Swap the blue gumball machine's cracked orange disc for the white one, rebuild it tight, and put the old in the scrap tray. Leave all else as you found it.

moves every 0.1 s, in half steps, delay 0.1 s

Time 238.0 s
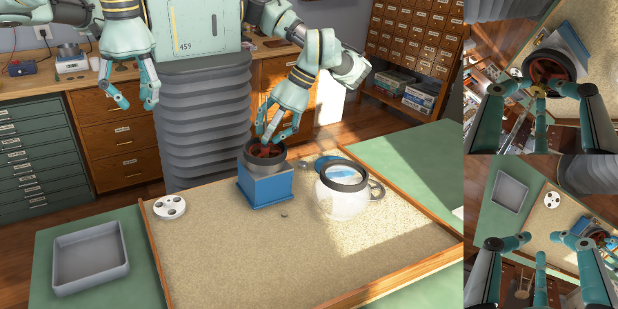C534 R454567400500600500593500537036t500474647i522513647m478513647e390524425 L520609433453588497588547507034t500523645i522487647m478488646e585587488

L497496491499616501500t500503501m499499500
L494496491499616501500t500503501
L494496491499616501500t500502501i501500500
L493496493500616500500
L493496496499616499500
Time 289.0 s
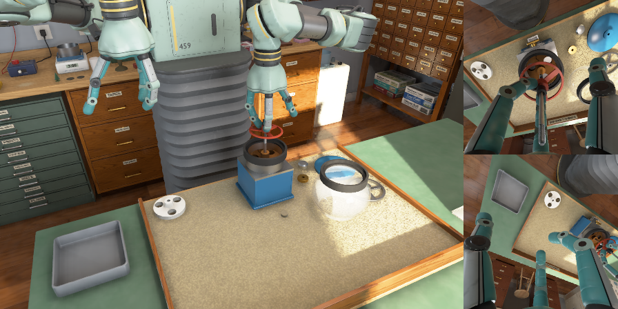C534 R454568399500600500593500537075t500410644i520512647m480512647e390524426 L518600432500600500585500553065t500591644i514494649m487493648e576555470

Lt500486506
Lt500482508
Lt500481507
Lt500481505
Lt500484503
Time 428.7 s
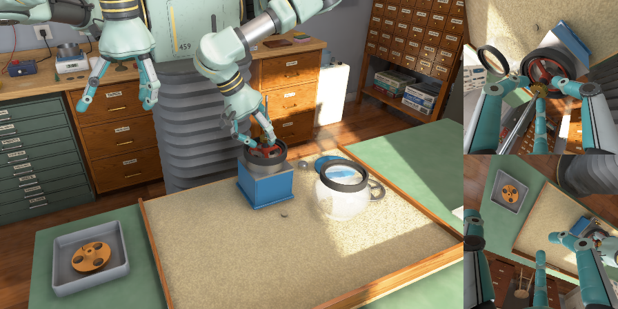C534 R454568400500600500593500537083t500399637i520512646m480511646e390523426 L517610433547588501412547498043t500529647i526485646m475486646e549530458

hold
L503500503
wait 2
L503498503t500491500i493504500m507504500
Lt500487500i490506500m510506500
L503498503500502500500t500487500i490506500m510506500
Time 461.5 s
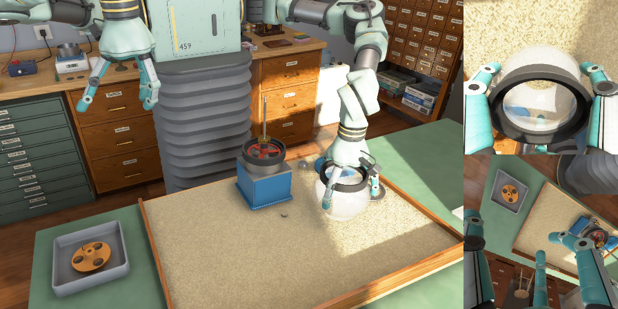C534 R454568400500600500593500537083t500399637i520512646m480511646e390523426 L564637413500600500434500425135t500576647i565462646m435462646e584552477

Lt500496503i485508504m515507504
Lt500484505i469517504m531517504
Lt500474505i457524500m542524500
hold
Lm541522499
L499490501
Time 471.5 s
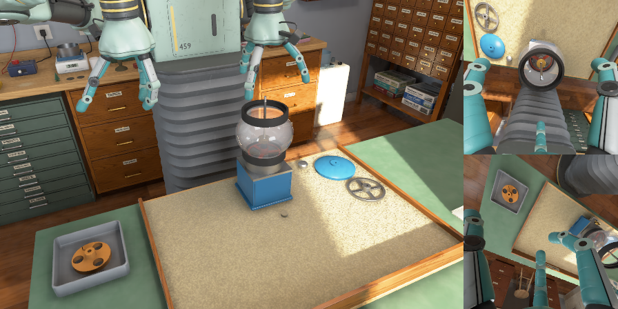C534 R454568400500600500593500537083t500399637i520512646m480511646e390523426 L518573433500600500453500412142t500590641i578455642m422455641e572510478

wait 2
Lt500499501i499501501m501500501
Lt500496503i497502503m503502503
Lt500493504i494503504m506503504
Lt500493504i493504504m507504504
Lm505503503
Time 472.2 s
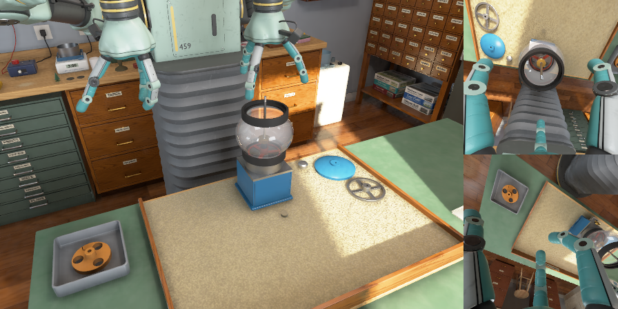C534 R454568400500600500593500537083t500399637i520512646m480511646e390523426 L518573433500600500453500412142t500585645i575457645m425457644e572510478

hold
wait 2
L516496502t500496500i496502500m504503500
L537496501500498500500t500488500i489506500m511506500
L569498500500494500500i490506500m511506500
L598498497500492500500t500490500i490506500m510506500
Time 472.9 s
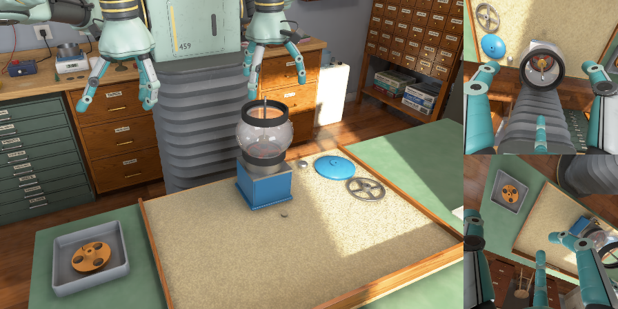C534 R454568400501600500593500537083t500399637i520512646m480511646e390523426 L519573432500600500453500412137t500577647i566462647m434462647e573510479

L620498498500490500500t500493500i490506500m510506500
L633496499500490500500t500494500i490506500m510506500
L639494499500488500500t500495500i490506500m510506500
L640494498499488499500t500494500i490506500m510506500
L640496498499488499500t500493500i490506500m510506500
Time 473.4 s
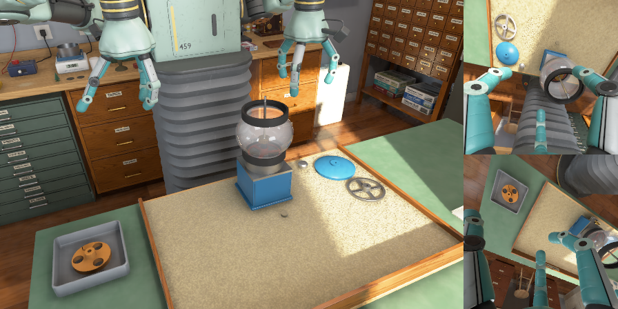C534 R454568400500600500593500537083t500399637i520512646m480511646e390523426 L541572431500600500458500409104t500564647i550471647m450471647e583512488

L640498498499488499500t500491500i490506499m510506498
L639510502500488500500t500491500i490506495m510506494
L634524504500486500500t500491500i490506491m510506491
L624550505500486500500t500491500i489507487m512506488
L610574502499486499500t500489495i490506490m510506491
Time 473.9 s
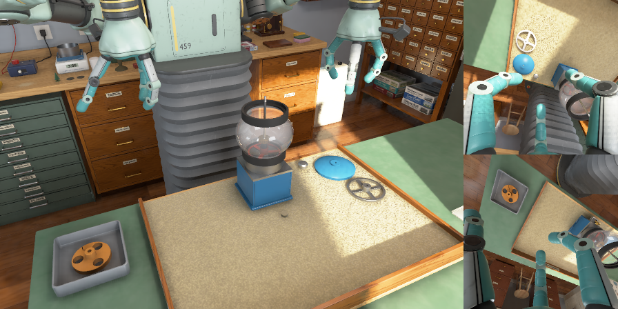C534 R454568400500600500593500537083t500399637i520512646m480511646e390523426 L568573431499600500466500406071t500551647i534480642m466481641e592515498

L590598501500486497500t500488491i497502495m503502495
L568616501500488497500t500488488i497501498m502501498
L548628501500488500500t500487490i497501500m502501500
L533634499500488500500t500490496i495502498m505502498
L520636500500488500500t500491500i485509492m516509492
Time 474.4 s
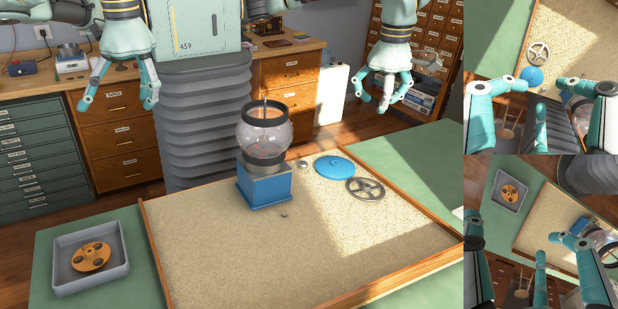C534 R454568400500600500593500537083t500399637i520512646m480511646e390523426 L585592430500600500475500403045t500532635i525485633m475485632e598526500

L511638500499490499500t500505503i500501500m501500500
L504640501499492499500t500503498i503498502m497498502
L500642503499492499500t500499497i506497504m494497504
L499636504499492499500t500497497i503498502m496498502
L497624506499492499500
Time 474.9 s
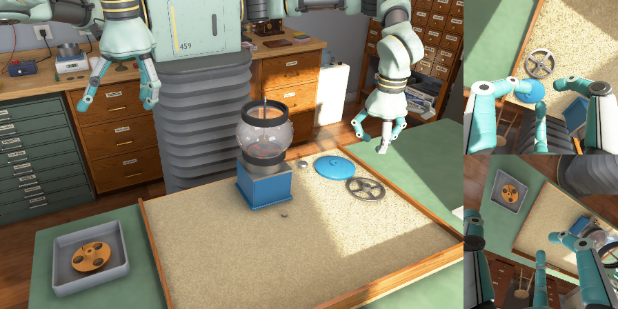C534 R454568400500600500593500537083t500399637i520512646m480511646e390523426 L588619430500600501481501402037t500529633i522487632m478487632e600541497

L499598504
L499572504499496501500
L500540503
hold
hold
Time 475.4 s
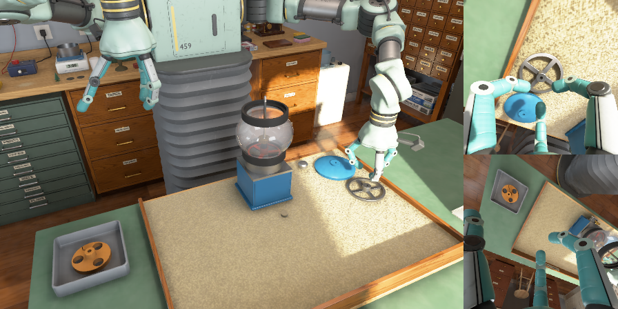C534 R454568400500600500593500537083t500399637i520512646m480511646e390523426 L588639430500600500485500401038t500527632i523487633m477486633e599553495

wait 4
L499496501
L497496500
hold
hold
hold
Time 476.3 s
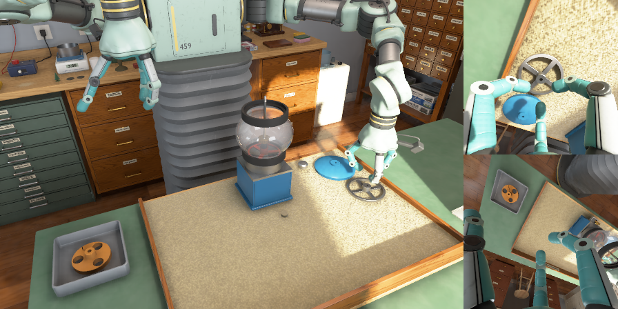C534 R454568400500600500593500537083t500399637i520512646m480511646e390523426 L588639430499600500485500401038t500527632i523487633m477486633e599553495

hold
L497512503
L497526503
L499548501
L500558500
L500556500
L499544501
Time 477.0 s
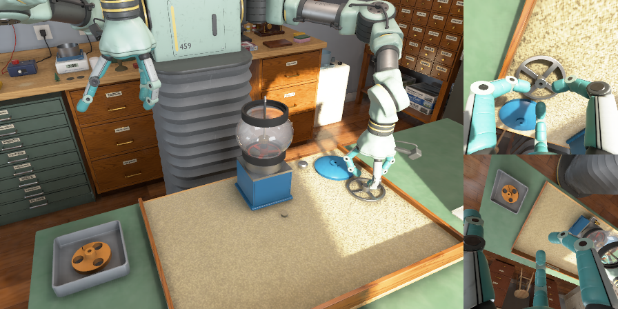C534 R454568400500600500593500537083t500399637i520512646m480511646e390523426 L588645430499600500485500401038t500527632i523487633m477486633e598557494

L499526501499498499500
hold
hold
hold
hold
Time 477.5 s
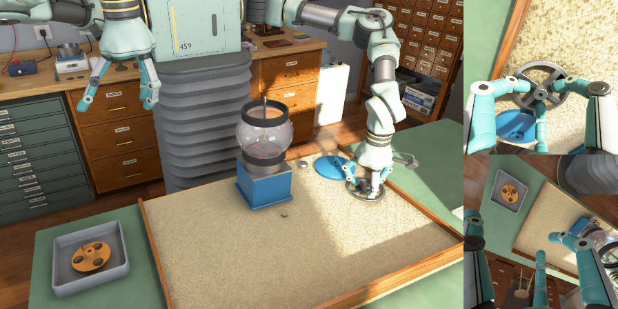C534 R454568400500600500593500537083t500399637i520512646m480511646e390523426 L588651430500600500486500401038t500527632i523487633m477486633e597561493

Lt500494500i495503500m504503500
L497498503
Lm505503500
Lt500497500i495503500m505502500
L500498503t500498500i495503500m505502500
Lt500497500i495503500m505502500
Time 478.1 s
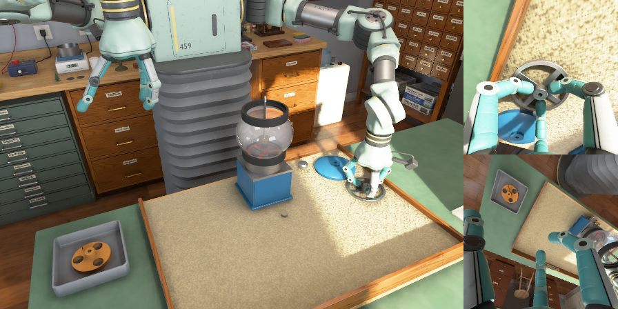C534 R454568400500600500593500537083t500399637i520512646m480511646e390523426 L588652430500600500486500401026t500521632i518490633m482490633e597561493

Lt500497500i499500500m505503500
Lt500496500m505503499
Lt500499500m500500499
Lt500498498i494504496m505503496
Lt500494495i488507492m509506492
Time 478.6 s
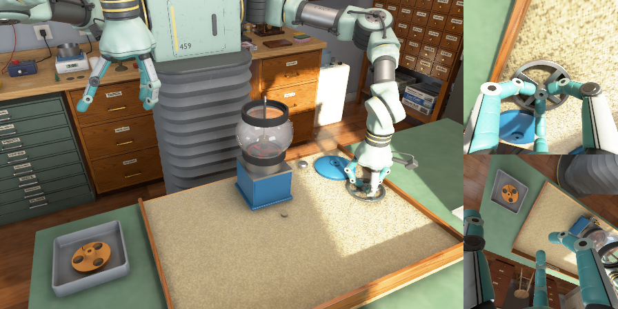C534 R454568400500600500593500537083t500399637i520512646m480511646e390523426 L588652430500600500486500401019t500518633i515491633m486491633e597561493

Lt500491494i485509490m513509490
L499490501t500494497i491505495m508505495
L500482503
L499470504
L497460503
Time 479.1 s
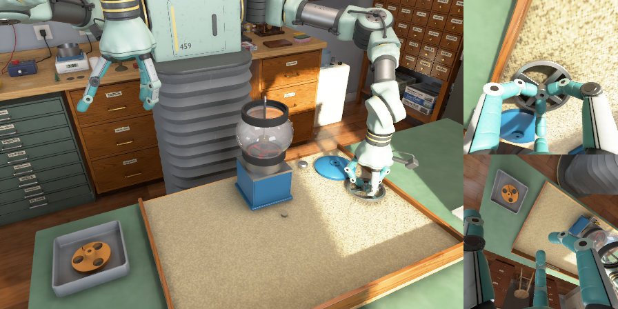C534 R454568400500600500593500537083t500399637i520512646m480511646e390523426 L588651430500600500486500401016t500518632i513492632m487493632e597561493

L497450503
L497446503t500494496i491506494m509505494
L497448503t500493495i490506492m511506492
L499458501t500492495i489507492m512507492
L499472501t500491495i488507491m512507491
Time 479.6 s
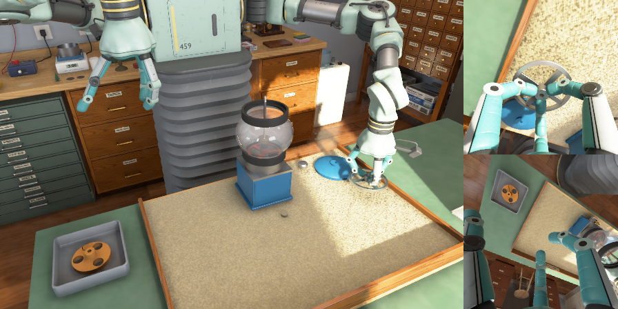C534 R454568400500600500593500537083t500399637i520512646m480511646e390523426 L588642430500600500486500401016t500518632i513492632m487493632e599556495

L499484501
hold
hold
hold
L499480501
L499462501500498500500
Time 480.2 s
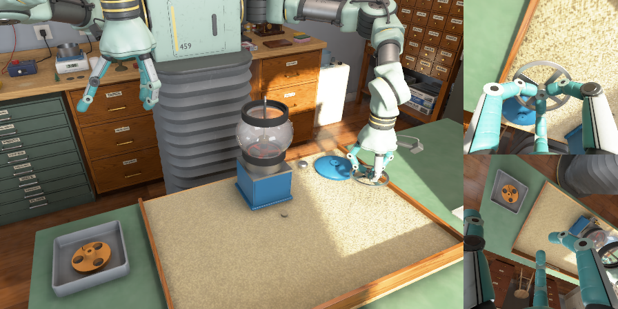C534 R454568400500600500593500537083t500399637i520512646m480511646e390523426 L588640430500600500486500401016t500517632i513492632m487493632e599554495

L499432501500496500500
L500406503500494500500
L497382506500492500500
L496364507500492500500
L494356506500490500500
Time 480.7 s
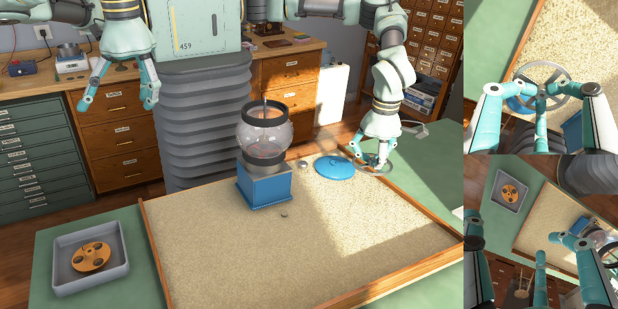C534 R454568400500600500593500537083t500399637i520512646m480511646e390523426 L588628430500600500488500401016t500517632i513492632m487493632e600547497

L494350503500490500500
L490350501501490501500e484416501
L486350503501490501500
L477352502501490499500
L467354504501490499500
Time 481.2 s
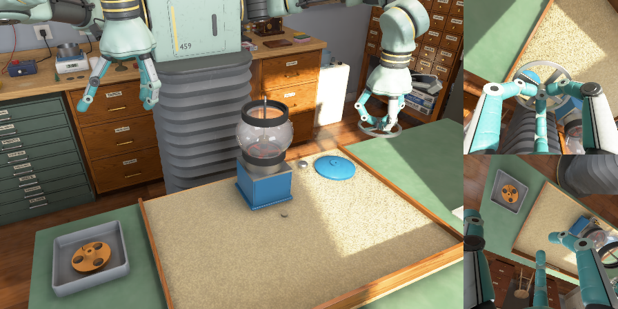C534 R454568400500600500593500537083t500399637i520512646m480511646e390523426 L587600430499600500495500400016t500517632i513492632m487493632e600531500

L449360502501490499500
L431370503500490500500
L407394504
L387420507500494500500
L368452508
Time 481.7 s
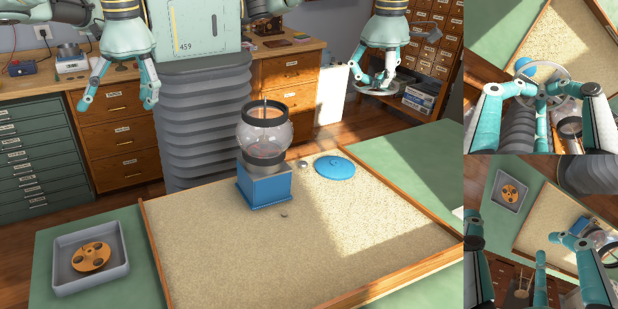C534 R454568400500600500593500537083t500399637i520512646m480511646e390523426 L577574430500600500502500400016t500517632i513492632m487493632e594517500

L357476508
L351494507i488508491m512508492
L349502507
L351504507
L354506508
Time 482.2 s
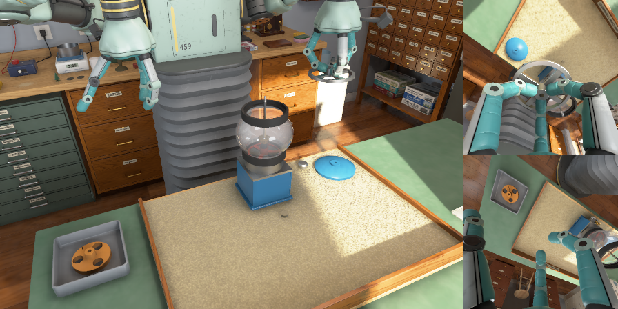C534 R454568400500600500593500537083t500399637i520512646m480511646e390523426 L551569431501600500503500400016t500517632i513492632m487493632e587512492

L358508509
L364512509
L387518507
L414524506
L449528505
